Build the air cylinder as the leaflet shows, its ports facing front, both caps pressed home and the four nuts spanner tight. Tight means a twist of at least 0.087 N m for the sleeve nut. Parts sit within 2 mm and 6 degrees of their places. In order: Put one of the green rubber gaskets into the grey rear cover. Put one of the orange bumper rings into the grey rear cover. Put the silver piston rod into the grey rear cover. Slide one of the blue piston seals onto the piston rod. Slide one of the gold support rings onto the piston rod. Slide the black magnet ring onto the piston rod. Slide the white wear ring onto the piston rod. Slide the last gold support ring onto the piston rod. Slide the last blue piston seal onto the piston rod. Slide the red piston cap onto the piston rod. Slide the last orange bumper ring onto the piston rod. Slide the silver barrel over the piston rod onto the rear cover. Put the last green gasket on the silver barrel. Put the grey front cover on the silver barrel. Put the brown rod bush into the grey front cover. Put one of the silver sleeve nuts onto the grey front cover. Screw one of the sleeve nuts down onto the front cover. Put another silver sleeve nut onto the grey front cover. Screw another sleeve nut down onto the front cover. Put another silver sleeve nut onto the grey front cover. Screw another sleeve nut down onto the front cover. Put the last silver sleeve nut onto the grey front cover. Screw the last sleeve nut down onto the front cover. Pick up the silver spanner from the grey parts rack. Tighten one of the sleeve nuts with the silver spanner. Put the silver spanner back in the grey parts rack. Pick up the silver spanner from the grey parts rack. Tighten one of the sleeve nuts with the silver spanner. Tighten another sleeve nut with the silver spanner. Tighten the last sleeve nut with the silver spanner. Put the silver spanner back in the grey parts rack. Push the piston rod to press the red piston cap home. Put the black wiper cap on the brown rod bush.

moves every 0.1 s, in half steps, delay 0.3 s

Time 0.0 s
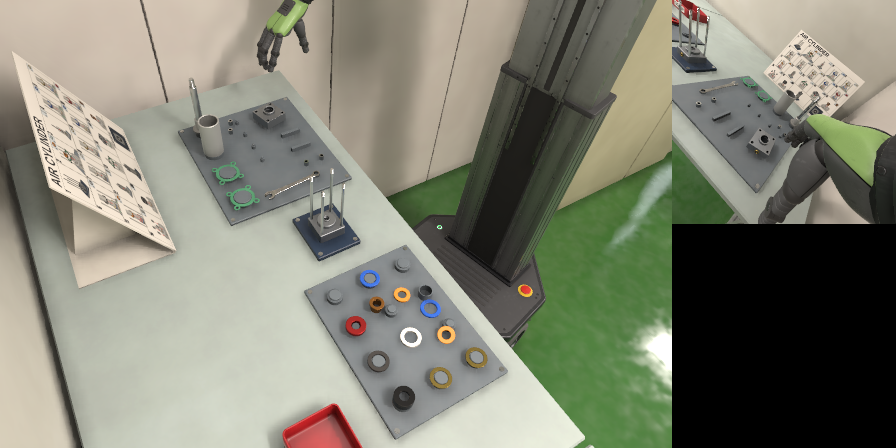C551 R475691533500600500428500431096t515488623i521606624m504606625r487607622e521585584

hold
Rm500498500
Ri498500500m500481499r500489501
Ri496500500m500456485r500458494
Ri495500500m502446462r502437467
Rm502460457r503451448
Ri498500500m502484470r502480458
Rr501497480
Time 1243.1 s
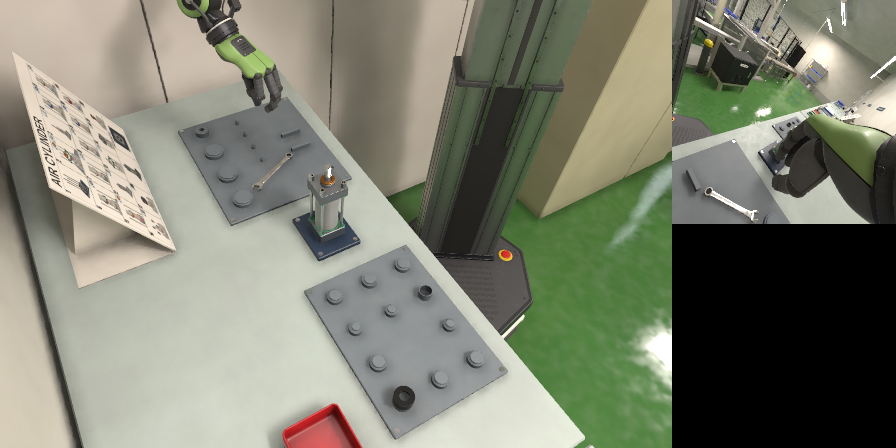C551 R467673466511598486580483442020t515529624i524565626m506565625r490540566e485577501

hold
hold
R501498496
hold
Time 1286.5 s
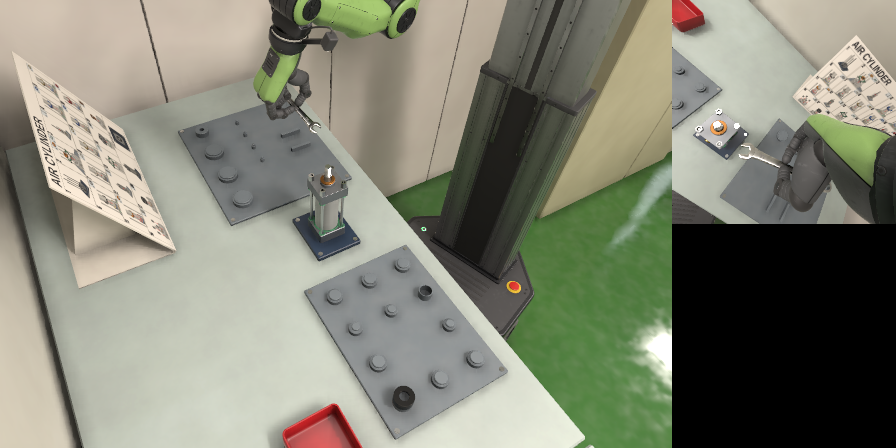C551 R485662447533588533424546455000t517535606i519555608m507545565r490542557e529637494

hold
R501506501499504501500
R504512501496508502500
R506524500496506502500
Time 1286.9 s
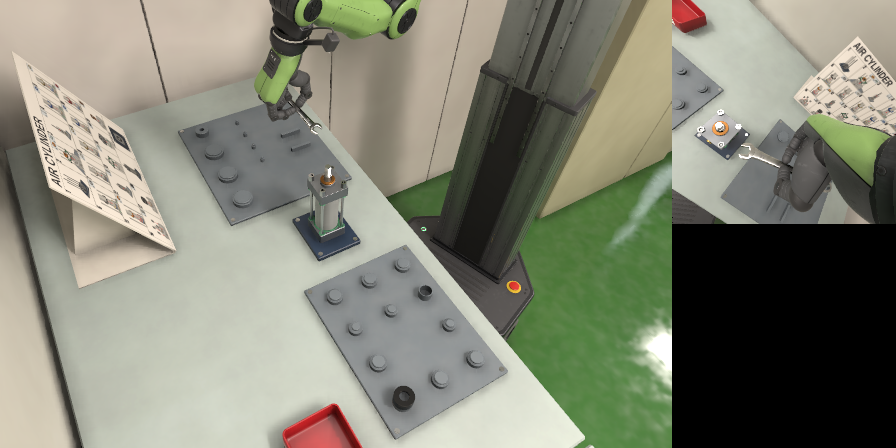C551 R485662447533588533424546454000t517535606i519555608m507545565r490542557e529637494

R505534497
R507542495499500499500
R507542493
R508542494499500499500
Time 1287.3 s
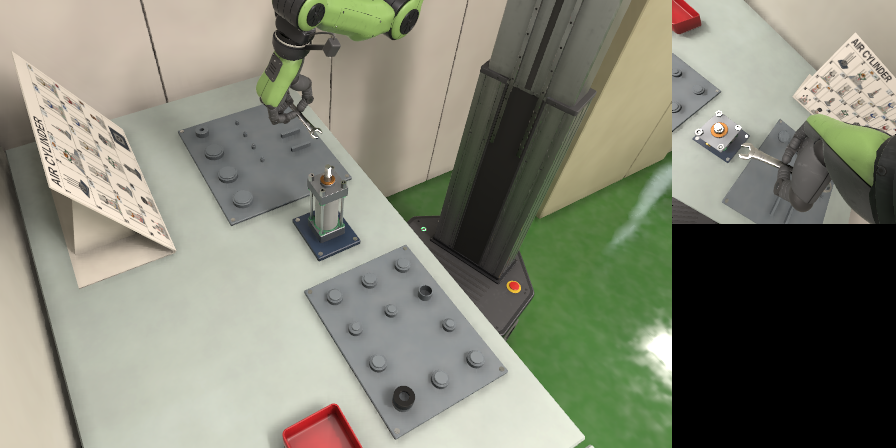C551 R486667446534589530422544456000t517535606i519555608m507545565r490542557e532638496

R510542495499500499500
R508538497499500499500
R507532495
R505526497499500499500
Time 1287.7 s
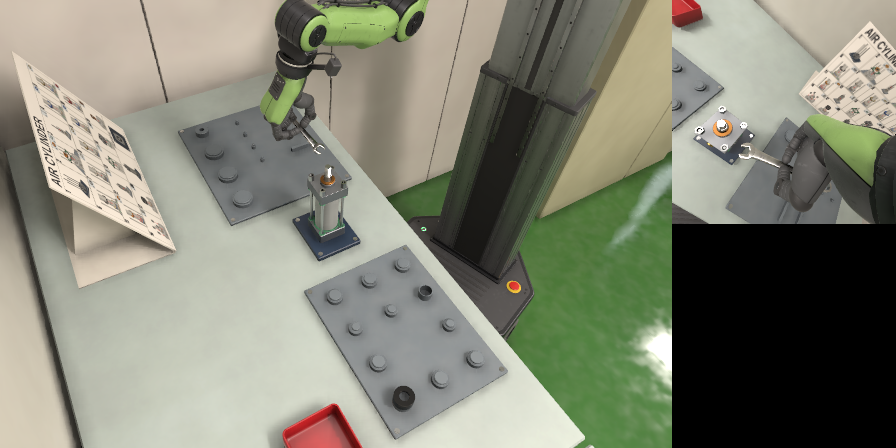C551 R487675445535589529422545456000t517535606i519555608m507545565r490542557e534640496

R505520497
R503510497
R501504499
hold
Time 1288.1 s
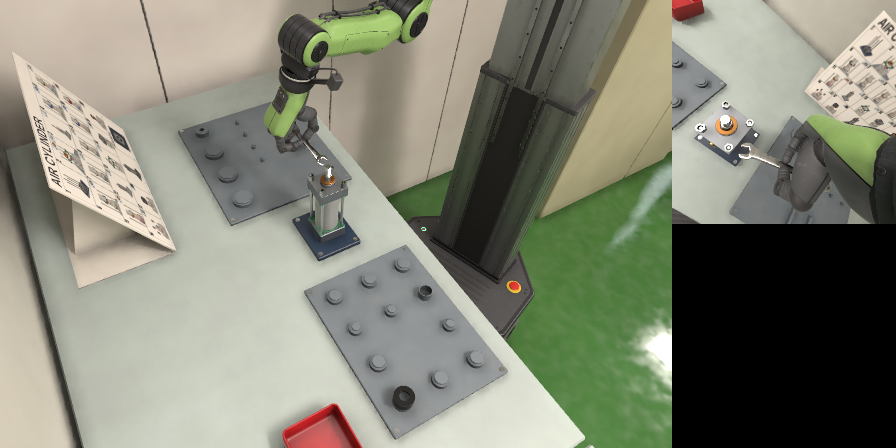C551 R489682445536589529423546455000t517535606i519555608m507545565r490542557e536641497

hold
hold
R500500497496498504500
R500502497491496510500
R503502500488496513500
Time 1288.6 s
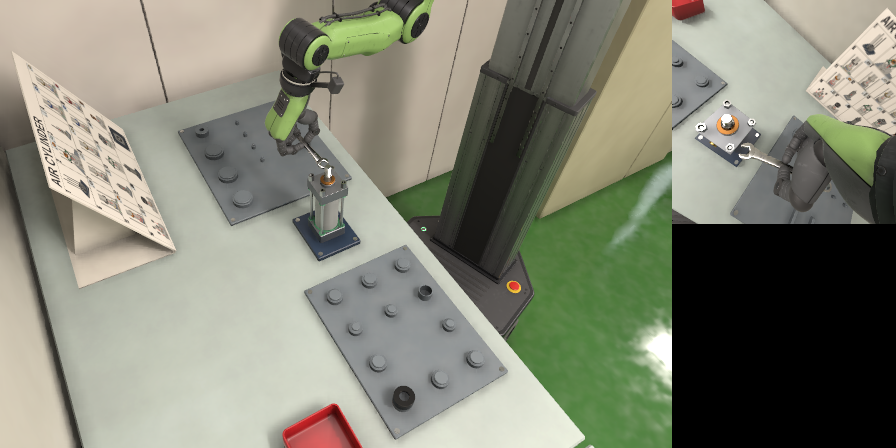C551 R489682444536589528423545455000t517535606i519555608m507545565r490542557e536641497

R506502503486498512500
R506502500486500512500
R504502498488500511500
R504502498492500506500
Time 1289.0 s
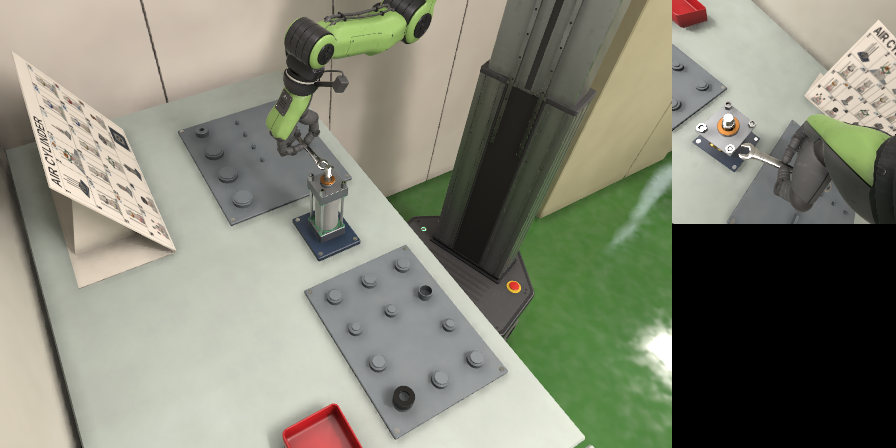C551 R489683444530592524421538451000t517535606i519555608m507545565r490542557e539643500

R504502498495500503500
hold
hold
hold
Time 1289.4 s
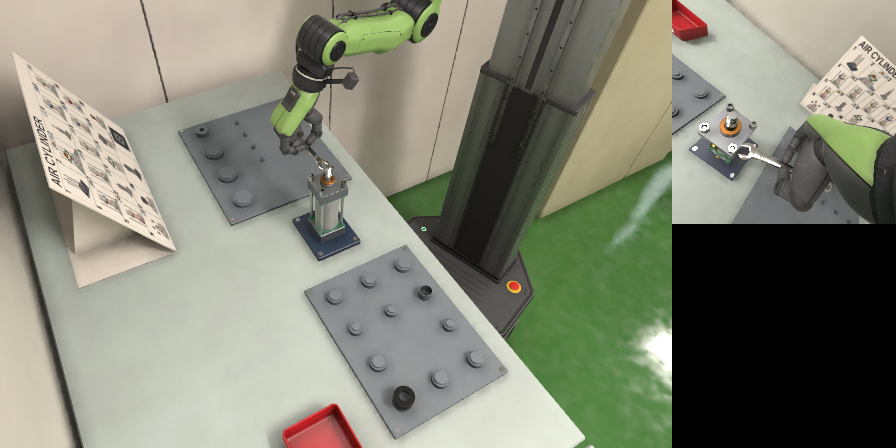C551 R489683444523596516419528448000t517535606i519555608m507545565r490542557e543645505

R501502499497502500500
R503502497495502503500
R505502497
hold
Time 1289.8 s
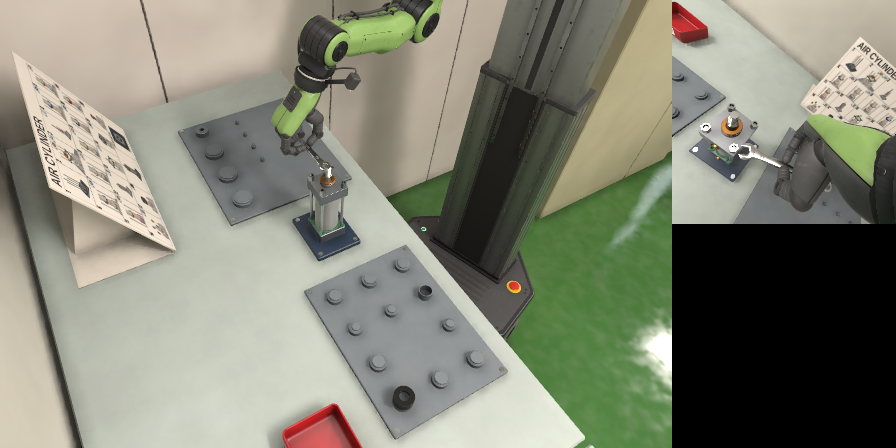C551 R489684443523596515419527449000t517535606i519555608m507545565r490542557e543645505

R504500498
R503500497500500500500
R504500496
R503500497499500499500
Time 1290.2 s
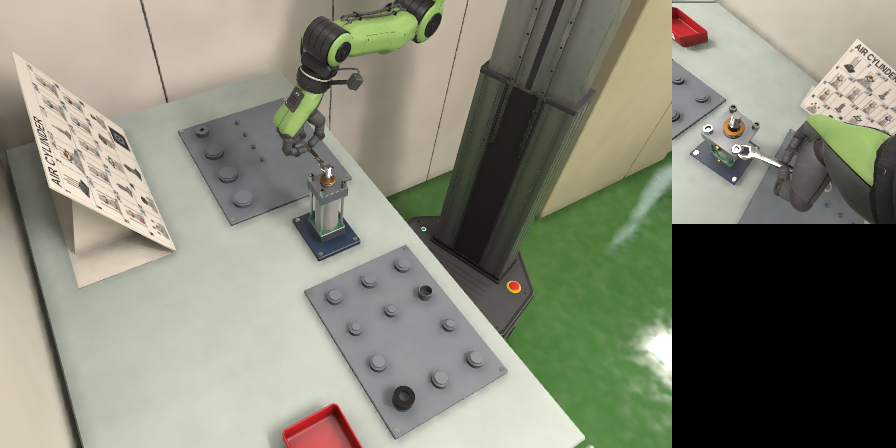C551 R490684443522597513418525448000t517535606i519555608m507545565r490542557e545646506

R504500498
R504500498
hold
hold
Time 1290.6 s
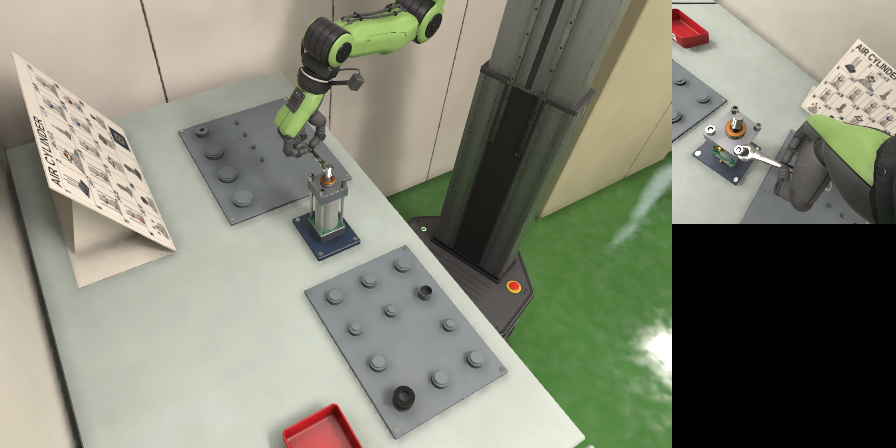C551 R491684442522597512418525448000t517535606i519555608m507545565r490542557e545646505

hold
R501498499
R504498498501500499500
R505498497
R505500497
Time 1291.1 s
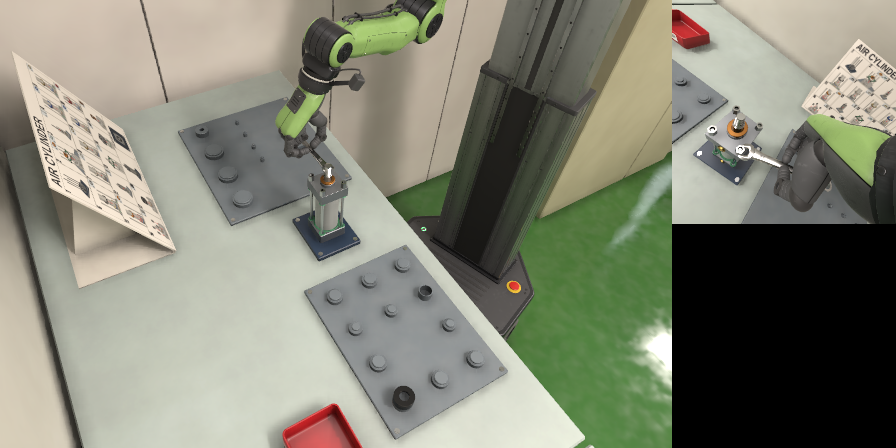C551 R491684442522597512418525448000t517535606i519555608m507545565r490542557e545646505

R505500497500500500500
hold
R503500497500500500500
R503502497
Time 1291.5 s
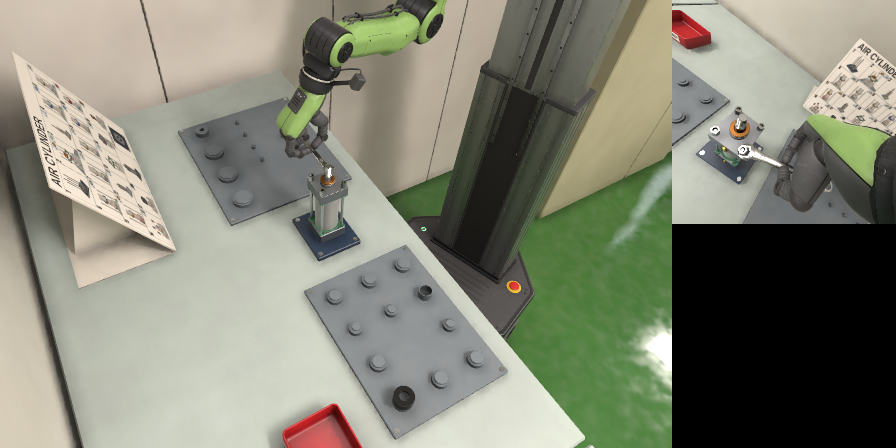C551 R492684442523596512419526448000t517535606i519555607m507545565r490542557e546646505

hold
R501500499500500500500
hold
hold
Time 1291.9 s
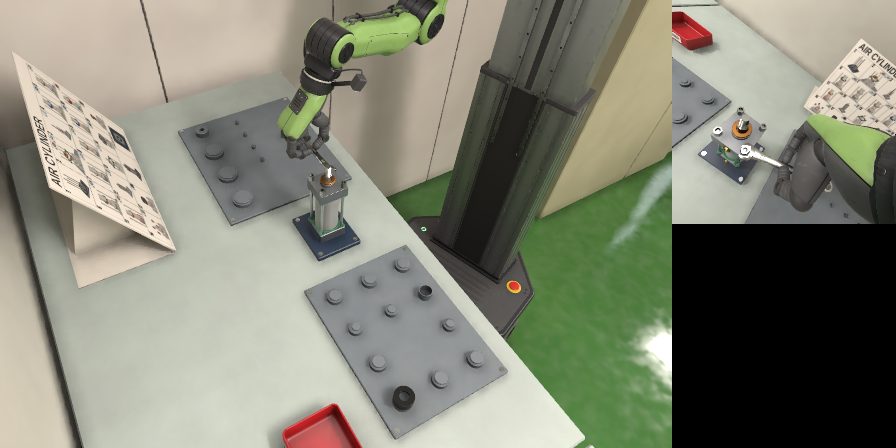C551 R493684441524596512419526448000t517535606i519555607m507545565r490542557e546646504

R501500501499504499500
R503500503499506499500
R503502503499508499500
R503500503500508497500
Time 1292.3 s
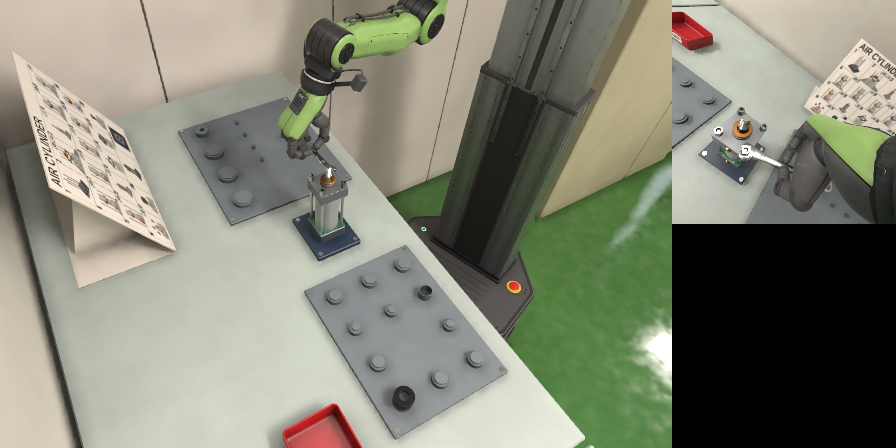C551 R493684441524596512419526448000t517535606i519555607m507545565r490542557e546646505

R503500503500508497500
R503500503499506499500
R503502503499506499500
R503502503499506499500
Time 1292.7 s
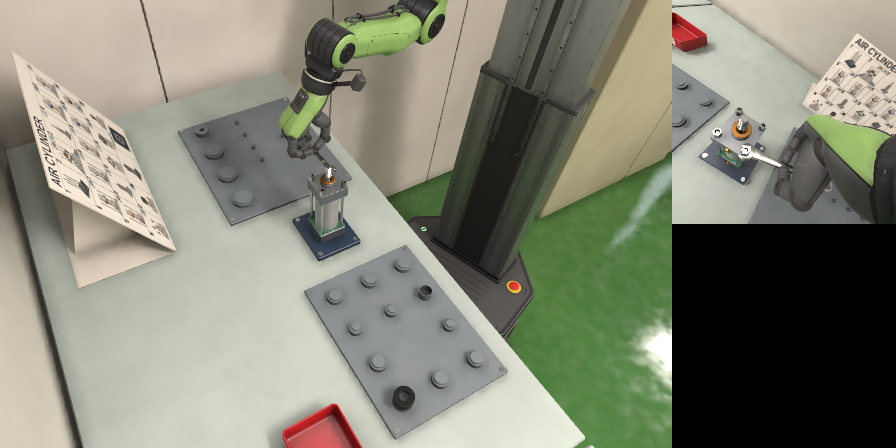C551 R493684442526596510416527452000t517535606i519555608m507545565r490542557e546646505

R503502503499504499500
R501500501
hold
hold
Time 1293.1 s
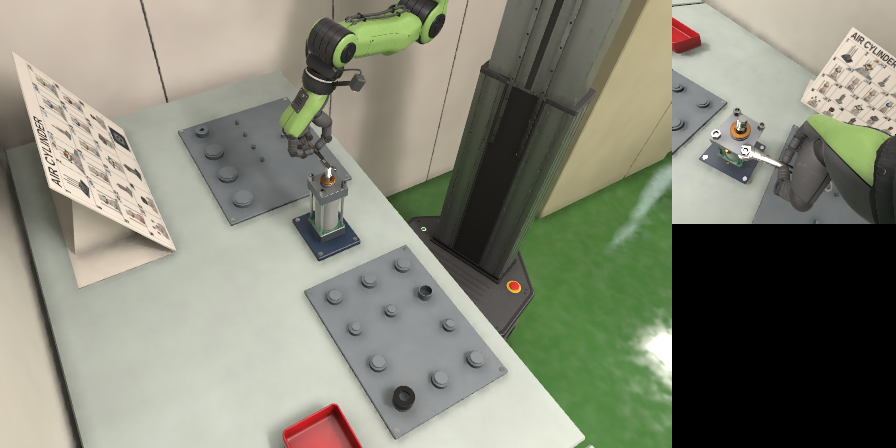C551 R494685442527596508415528455000t517535606i519555608m507545565r490542557e547646506

R501500501500504500500
R501500501499506499500
R503500503500508497500
R503500503500508497500
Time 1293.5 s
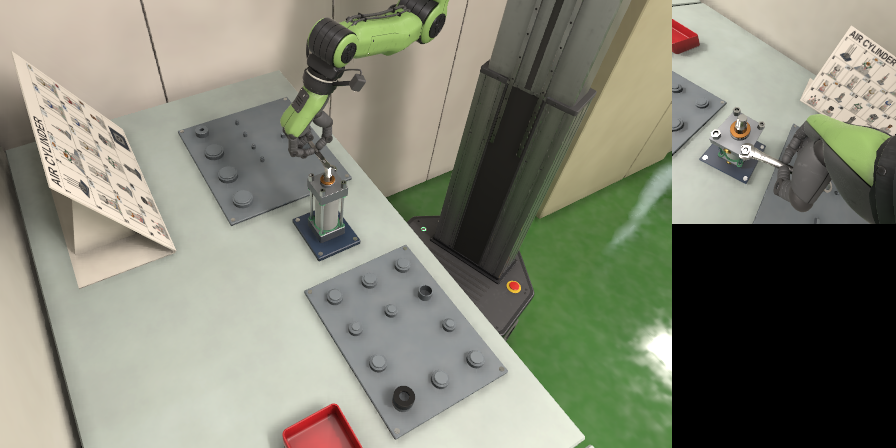C551 R494685442527596507414528456000t517535606i519555607m507545565r490542557e547647506

R503500503499506499500
R503500503499504499500
R501500501
hold
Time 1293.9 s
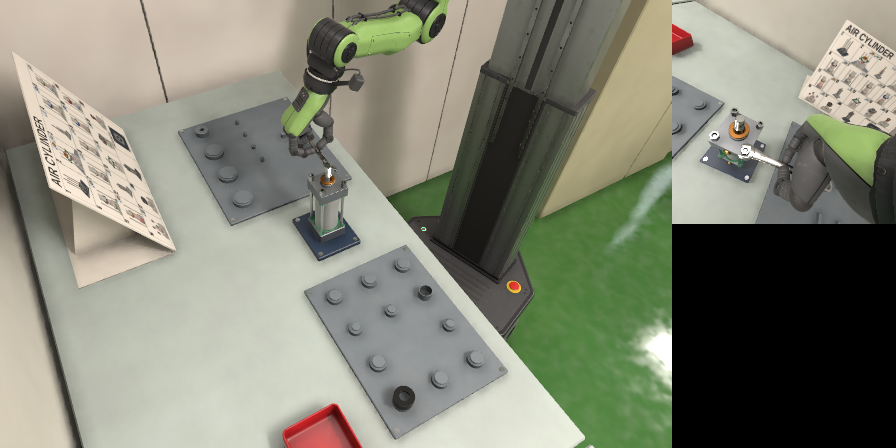C551 R495685443529595505413529461000t517535606i519555607m507545565r490542557e547647507

hold
hold
R501500501497504500500
R503502503497506500500
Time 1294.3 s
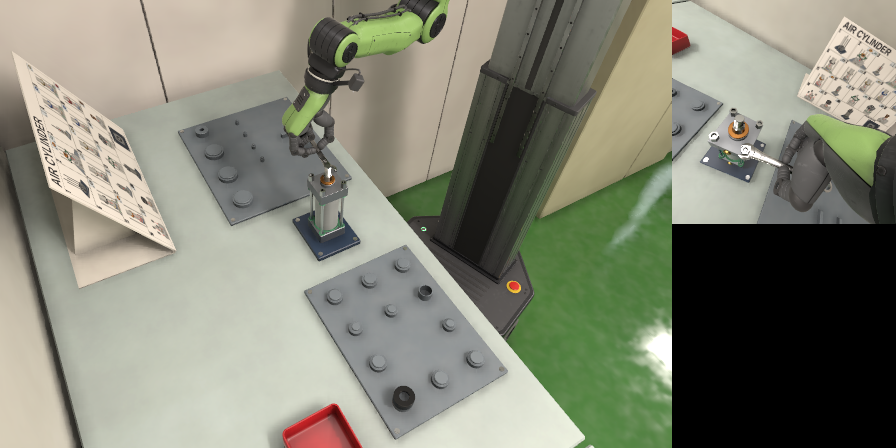C551 R495685443530595504412529462000t518535606i519555607m507545565r490542557e547647507

R503502503497508497500
R504500501499508499500
R504500501499506499500
R504502501499506499500
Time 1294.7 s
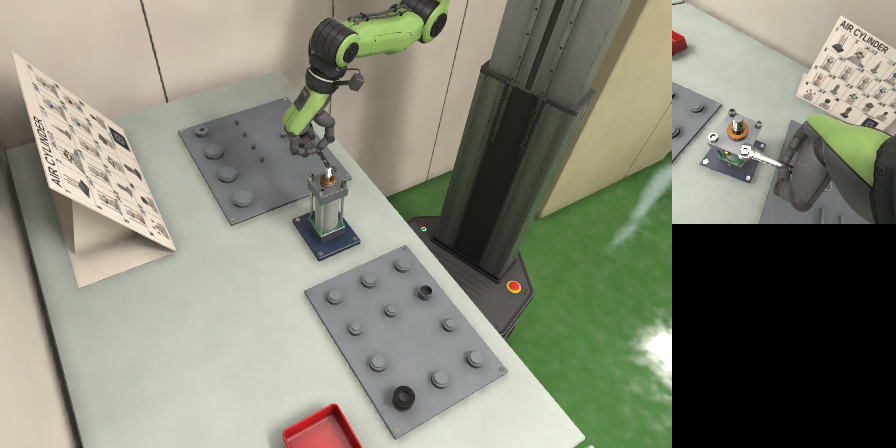C551 R495685443530595501411529465000t517535606i519555607m507545565r490542557e548647508

R503502503499506499500
hold
R501500501500502500500
hold
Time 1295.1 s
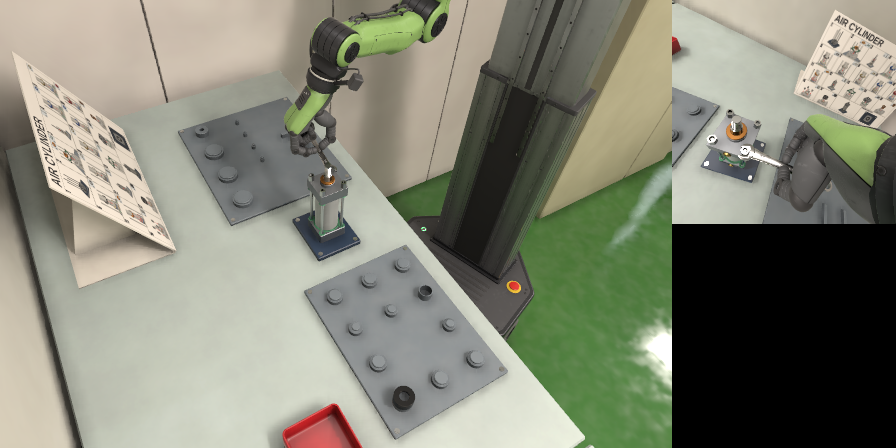C551 R496686443531595499410529468000t517535606i519555607m507545565r490542557e548647508

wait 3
R504500501499502499500
R507500501499506499500
R507500501497508497500
R504500501497510497500
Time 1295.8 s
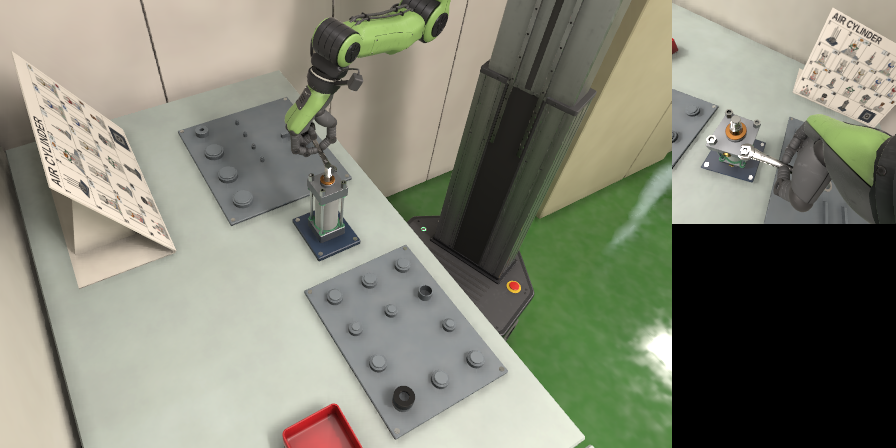C551 R496686443531595498410529469000t517535606i519555607m507545565r490542557e549647509

R504502501497510497500
R504502501497510497500
R504502501497508497500
R504502501499506499500
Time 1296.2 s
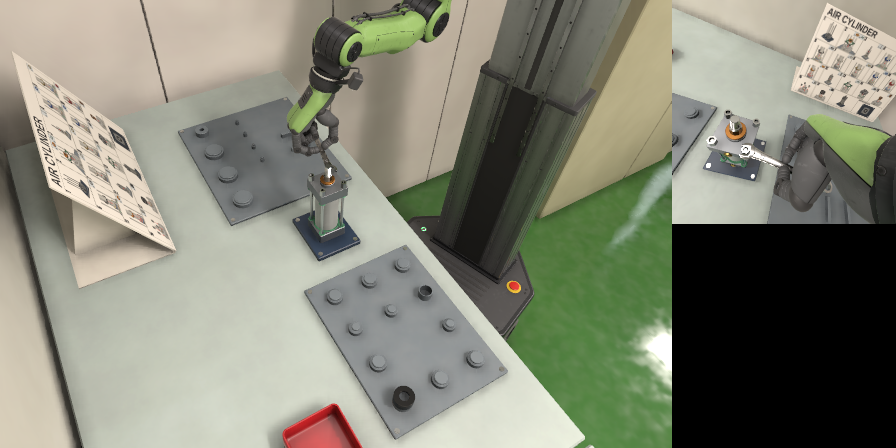C551 R497686444533594495408530474000t517535606i519555607m507545565r490542557e550648509

R504502501499506499500
R504500501499506499500
hold
hold
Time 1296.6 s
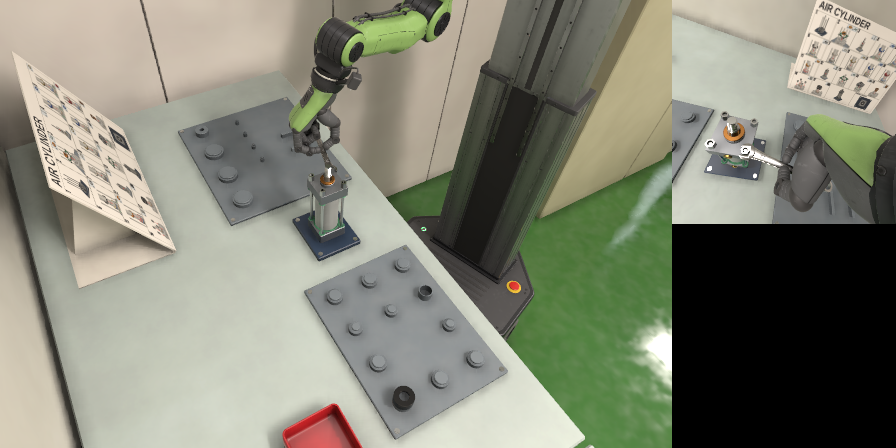C551 R498686444534594491407531479000t517535606i519555607m507545565r490542557e550648510

hold
R501500499497502500500
R503500500497506500500
R504500501496510499500
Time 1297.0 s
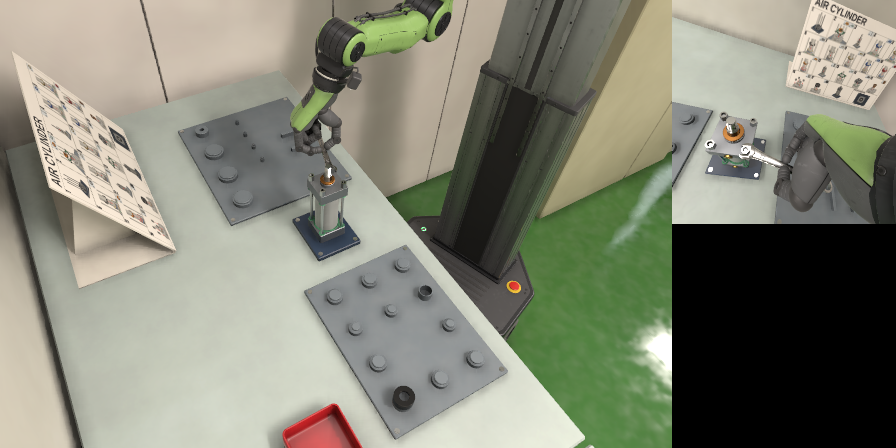C551 R498686444534593490407532481000t517535606i519555607m507545565r490542557e551648510

R507502501496510499500t502504498
R507502501497512497500
R507502501496512496500
R507502501496512499500
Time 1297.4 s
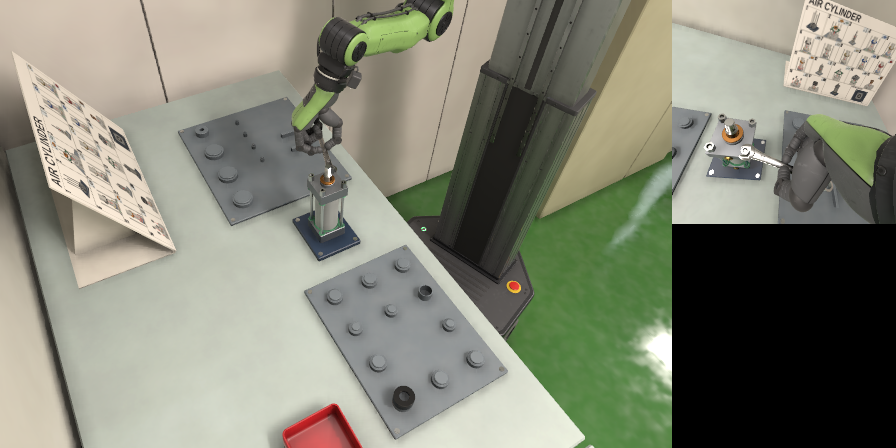C551 R499686444534593486406532485000t517535606i519555608m507545565r490542557e551648511

R507504501496510499500
R506502500496508499500
R503500500496506499500
R503500500499504499500
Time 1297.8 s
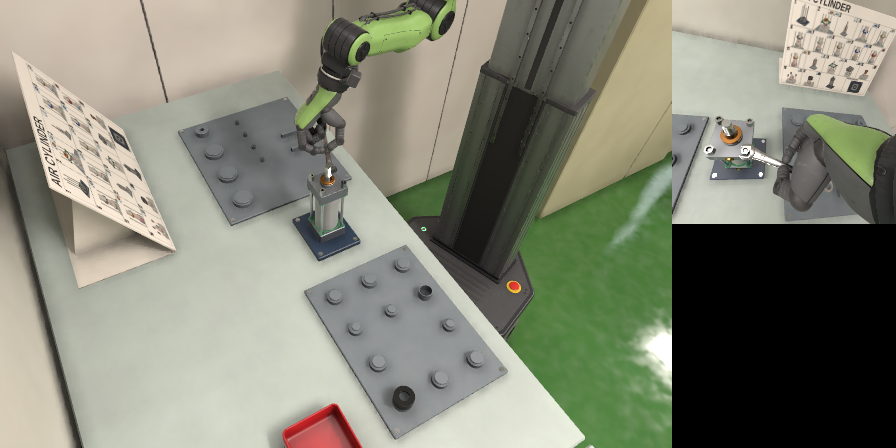C551 R500687444534592479406533492000t518535606i519555608m507545565r490542557e554649513

hold
hold
hold
R500500500499504499500
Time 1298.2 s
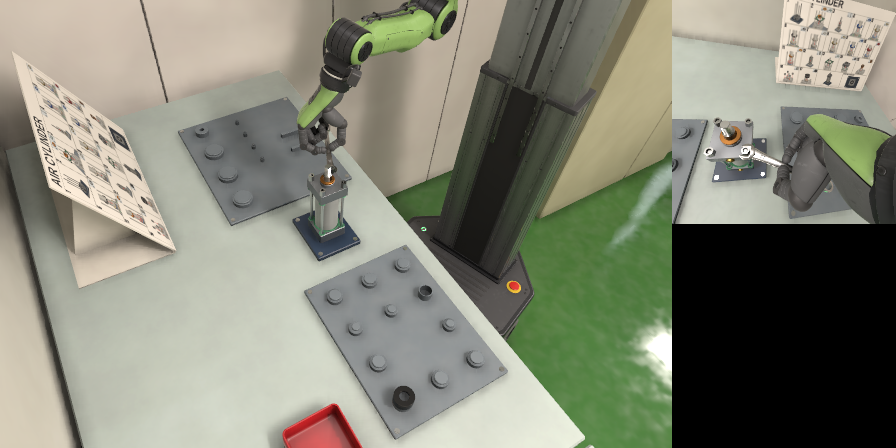C551 R501687444534591477406534494000t518535606i519555608m507545565r490542557e554649514

R501502501497506500500
R504504501496510499500
R506506503494512497500
R509504502494512497500
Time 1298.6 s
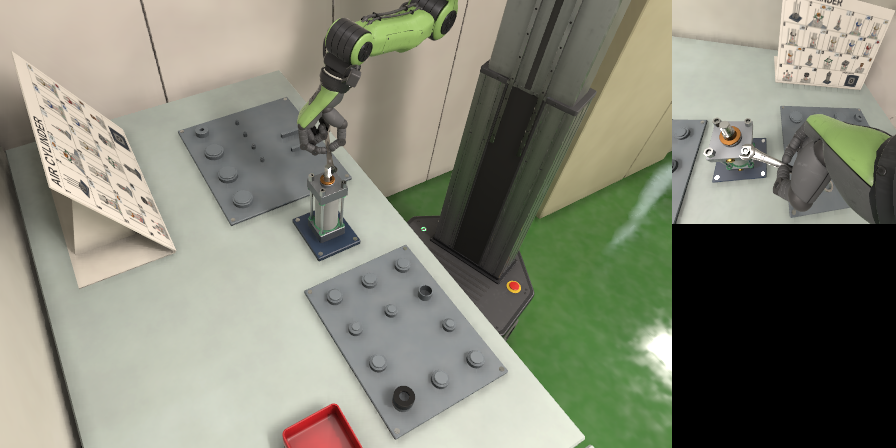C551 R501687444534591476406534496000t518535606i519555608m507545565r490542557e554649514

R507504501494512497500
R507504501494510497500
R507504501493510499500
R507502501494508500500
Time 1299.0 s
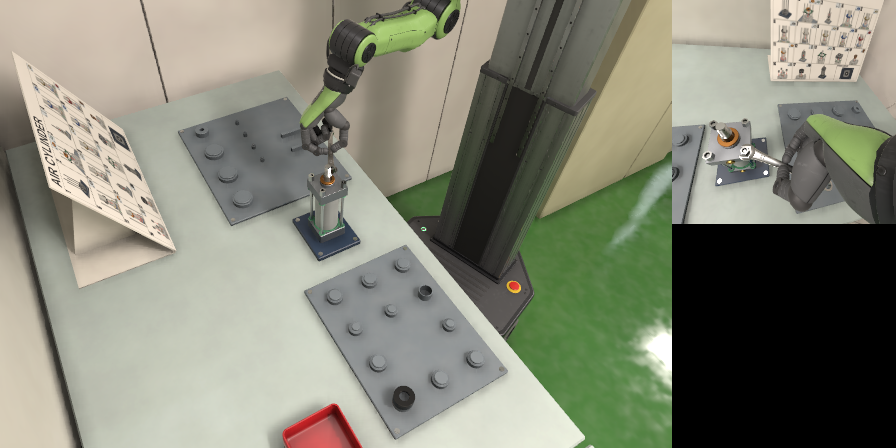C551 R502688444533589469407536503000t519535606i519555608m507545565r490542557e556649516

R504502501496508499500
hold
hold
hold
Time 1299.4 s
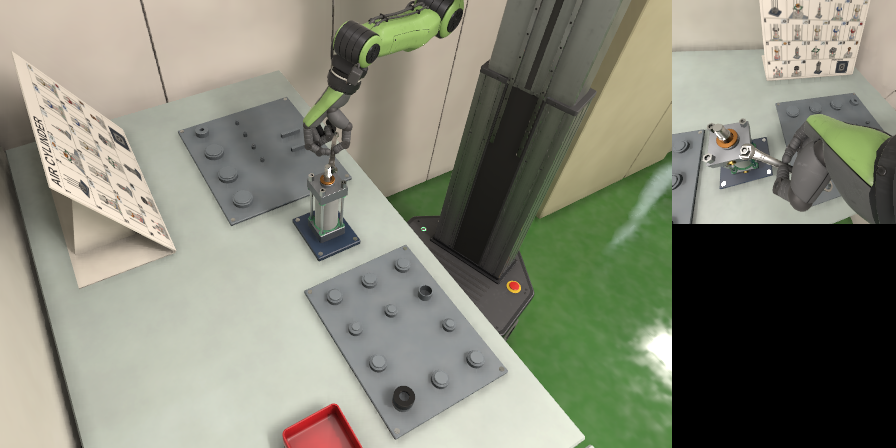C551 R503689444531587463407536507000t519535606i519555608m507545565r490542557e558650517

hold
hold
R501500501
hold
R501500501
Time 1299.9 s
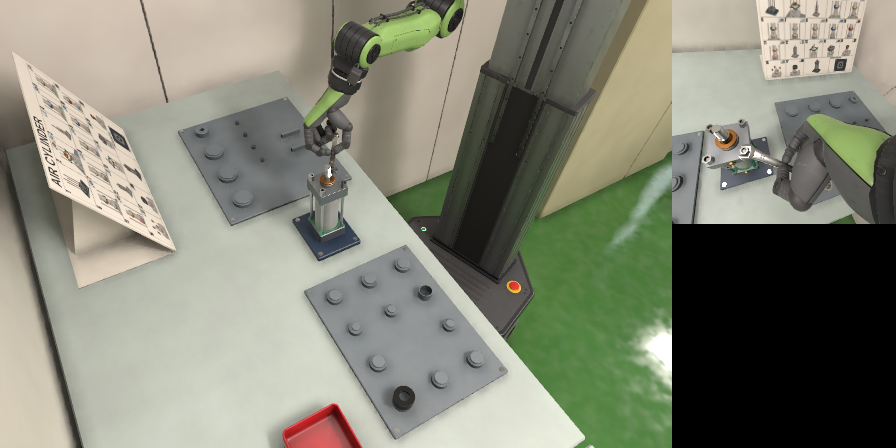C551 R503689444531587463407537508000t519535606i519555608m507545565r490542557e558650517

hold
hold
Rt499504498i500496498
hold
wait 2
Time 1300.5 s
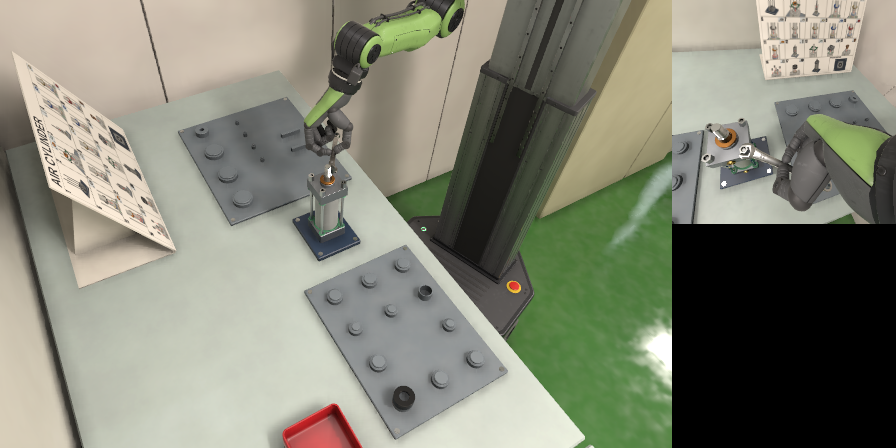C551 R504689445531587463407537508000t519536606i519555608m507545565r490542557e559650517

hold
hold
hold
hold
hold
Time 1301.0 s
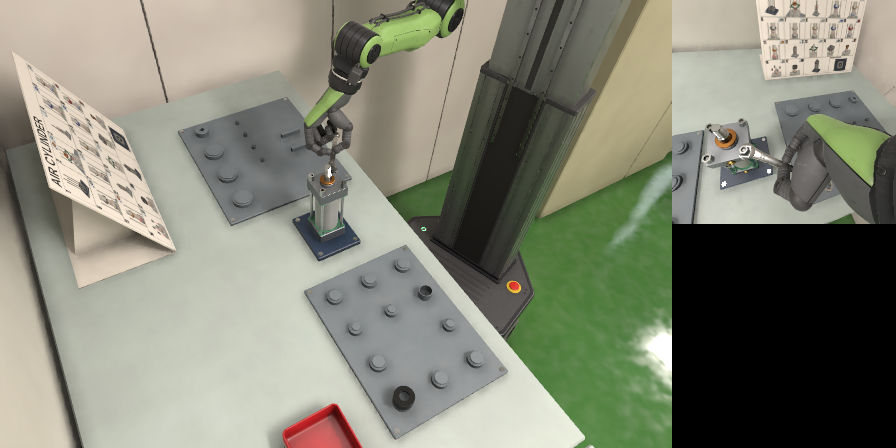C551 R504689445531587463407537508000t518536606i519555608m507545565r490542557e559650517

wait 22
R503498500501502499500
R503498500500504497500
R504500498497508497500
R507502498494512497500
R508504500491512498500
R507504498490512499500
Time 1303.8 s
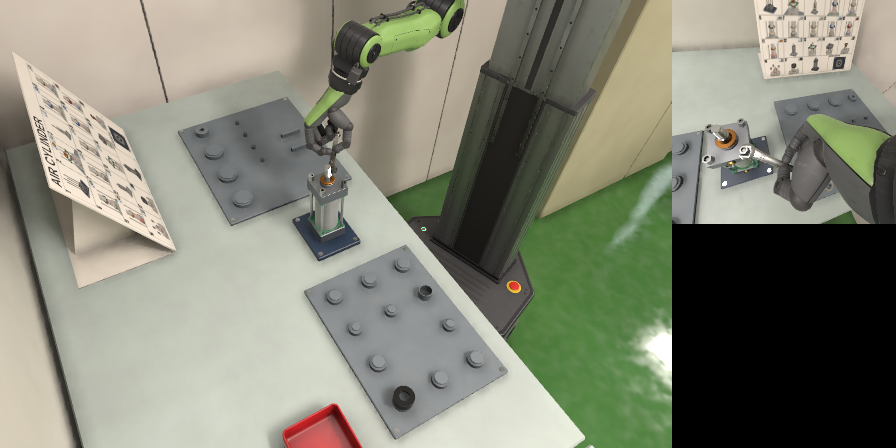C551 R504689444532587461408538511000t518536606i519555607m507545565r490542557e559650517

R507504498490512499500
R508506500490512499500
R507506498490512499500i501497499
R507506498490512499500
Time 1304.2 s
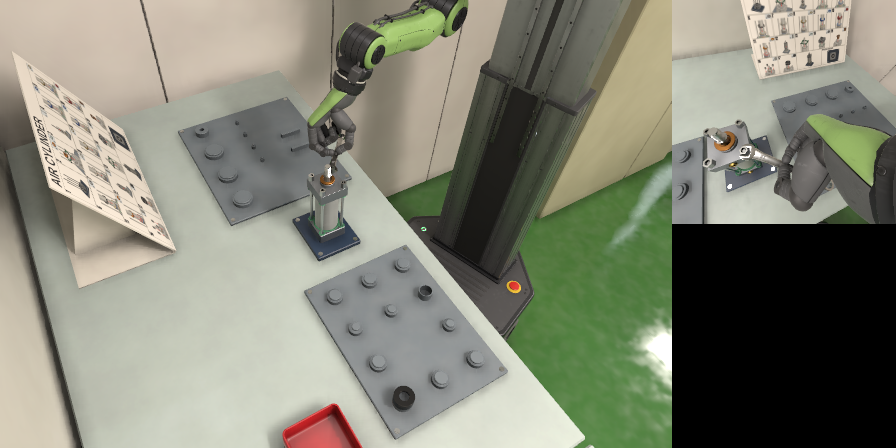C551 R505690444529583453410540516000t517537606i519554607m507545565r490542557e562650519

R504504498492508500500t501503499
R503502497494506500500
R501502499
hold
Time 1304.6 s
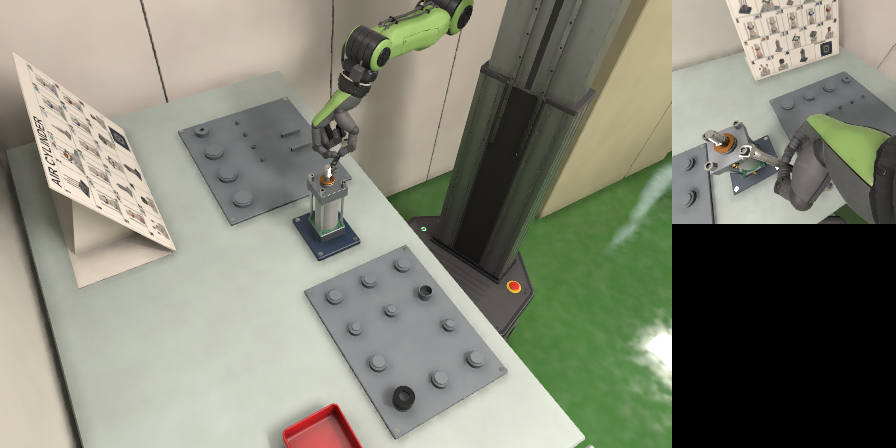C551 R506691443525580445412542520000t518537606i519554607m507545565r490542557e565650521

hold
hold
hold
hold
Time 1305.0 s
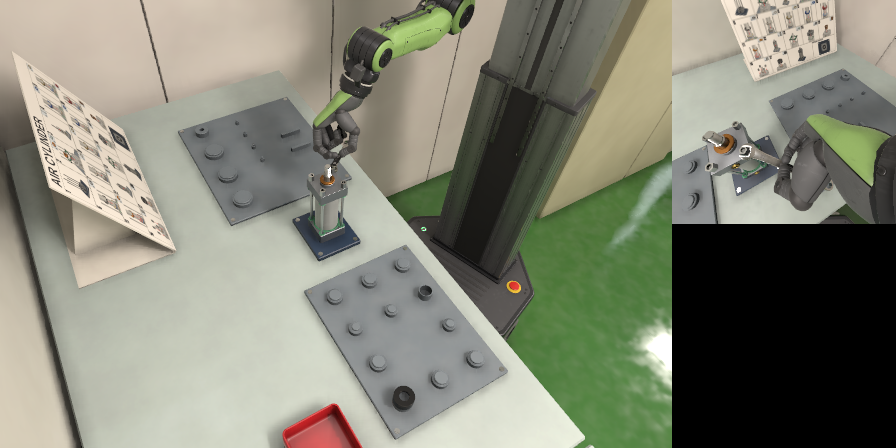C551 R507691443525579444412542521000t518537606i519554608m507545565r490542557e565650522

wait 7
R499498499503496500500t502504498
R496494499507492501500
R493494502509490502500
R493494502509490502500
R497496500506494500500
R500498500
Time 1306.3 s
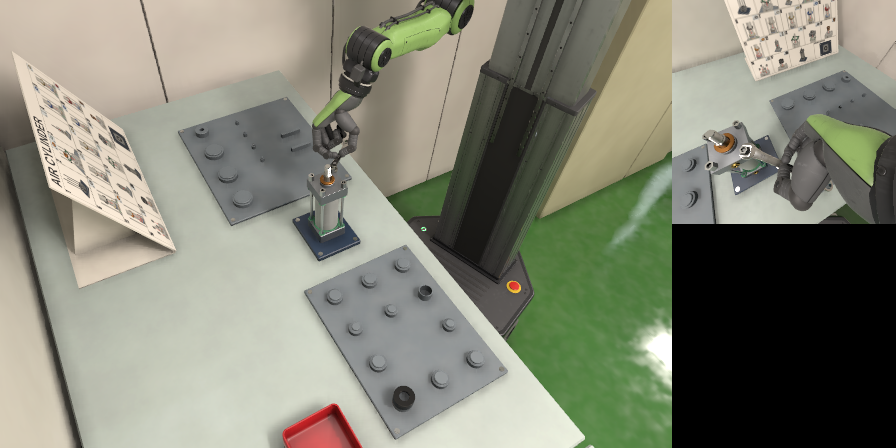C551 R506690443526581447411541519000t518537606i519554608m507545565r490542557e564650521

hold
hold
hold
hold
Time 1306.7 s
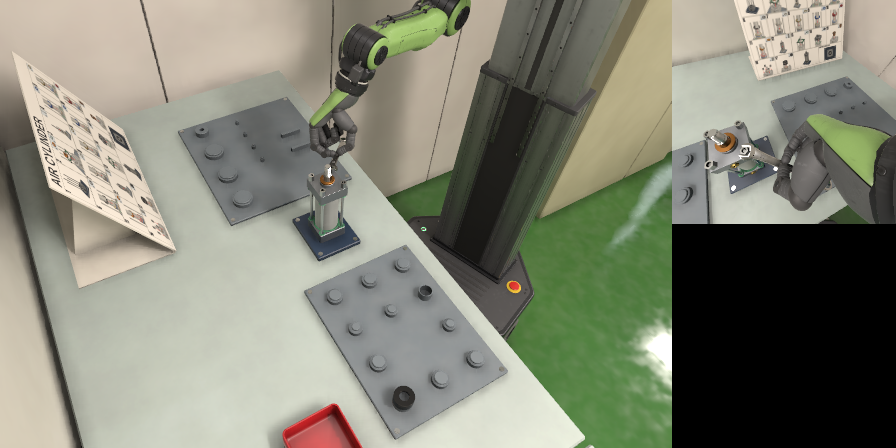C551 R506690444528583451410540517000t519537606i520554608m507545565r490542557e562650520

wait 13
R499500501503498500500
R497498506
R497498506503498500500
R499498507
